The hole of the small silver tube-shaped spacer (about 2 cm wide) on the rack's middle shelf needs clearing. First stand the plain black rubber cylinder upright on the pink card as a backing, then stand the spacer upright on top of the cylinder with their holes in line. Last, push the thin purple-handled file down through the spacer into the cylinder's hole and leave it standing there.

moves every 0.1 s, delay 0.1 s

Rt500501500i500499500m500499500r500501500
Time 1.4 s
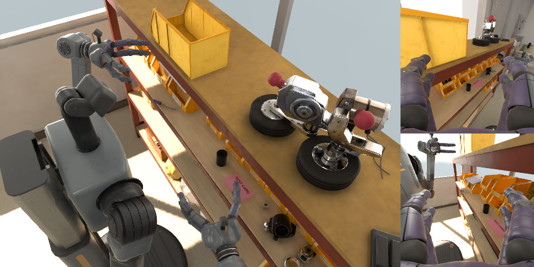C549 R507715370477507597597501523152t522413676i522587676m478587676r478413676e440778310 L443670484596507474474497404151t522588676i522412676m478412676r478588676e366769483

R501505507498501499500t500509500i500491500m500491500r500509500
R504513519494503499500t500512500i500488500m500488500r500512500
R505518528492505498500t500511500i500489500m500489500r500511500
R506520531491506498500t500508499i500490499m500490499r500510499
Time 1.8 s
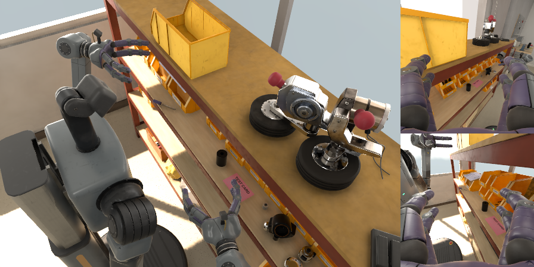C549 R508720377481514597598501519133t522424676i522576676m478576676r478424676e439778310 L443670484596507474474497404151t522588676i522412676m478412676r478588676e366769483

R506521532490506498500t500505500i500489500m500489500r500511500
R506521532490506498500t500505500i500489500m500489500r500511500
R507522532490506498500t500506500i500488500m500488500r500512500
R507522533490506498500t500508500i500489500m500489500r500511500
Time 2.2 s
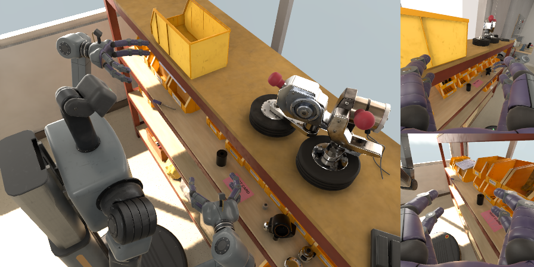C549 R512730392490529595599501511113t522431676i522563676m478563676r478437676e439777309 L443670484596507474474497404151t522588676i522412676m478412676r478588676e366769483

R507522534490506498500t500508500i500489500m500489500r500511500
R507522533490506499500t500508500i500488500m500488500r500512500
R506522533490506499500t500509500i500488500m500488500r500512500
R507522534490506499500t500509500i500489500m500489500r500511500
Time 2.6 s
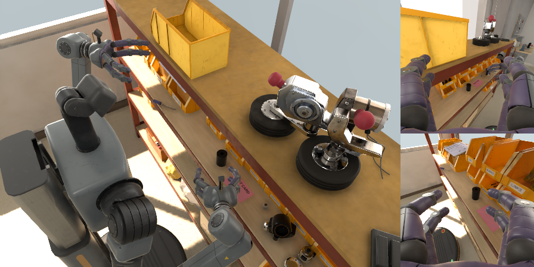C549 R515741407497543590600501502089t522442676i522549676m478549676r478451676e444777306 L443671484596507474474497403151t522588676i522412676m478412676r478588676e366769483

R507522534489506499500t500509500i500495500m500495500r500505500
R507522534490506500500t500509500i500496500m500496500r500504500e528503504
R507522534490506500500t500511500e528504510
R507522534490506500500t500507499i500486498m500486498r500514498e530504513
